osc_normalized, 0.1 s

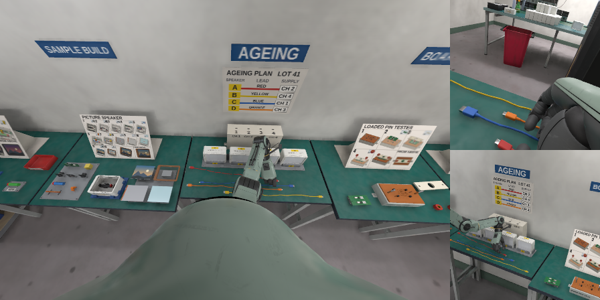R 489 -309 811, -4 -38 -92, -100 7 2, 11, tips 22 35 129, 24 77 130, 8 52 90, -13 48 79. Base. Camera 103 -2 1676, 58 -1 -82, -2 -100 0

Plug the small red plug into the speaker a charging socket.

[0.000, 0.000, 0.000, 0.000, 0.000, 0.000, 0.81, 0.000, 0.000, 0.000, 0.000, 0.000, 0.000, 0.000, 0.000, 0.000, 0.000, 0.000, 0.000, 0.000, 0.000, 0.000]
